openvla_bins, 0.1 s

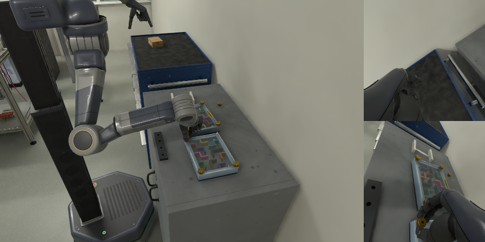R 20 60 909, 0 80 60, 26 -58 77, 12, tips 15 32 124, 24 59 125, 6 59 125, -10 41 58, -21 40 53. L -221 -512 1252, 0 80 60, -94 20 -27, 71, tips 15 12 123, 15 -104 124, 6 -44 74, -10 -41 66, -21 -39 60. Base. Camera 643, 0 -80 -60

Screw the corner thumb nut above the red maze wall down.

128 128 128 128 135 133 0 128 129 128 128 128 128 128 128 128 128 128 128 128 129 127 128 128 128 128 128 128 189 128 128 128 128 128 128 128 128 128 128 128 128 128 128 128 128 128 128
